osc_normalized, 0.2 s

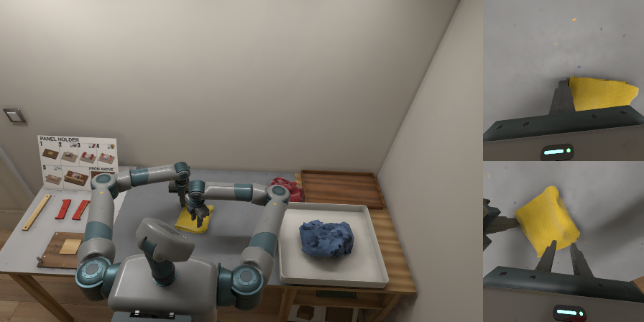R 508 9 72, 7 11 -99, -72 -68 -12, 36. L 650 107 14, 0 8 -100, 4 -100 -8, 0. Base. Camera -354 -232 1349, 71 2 -70, 5 -100 2

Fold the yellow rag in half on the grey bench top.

[-0.027, 0.101, -0.011, -0.051, -0.019, 0.214, 0.44, 0.000, 0.002, 0.000, 0.000, 0.000, 0.000, 1.00, 0.000, 0.000, 0.000]
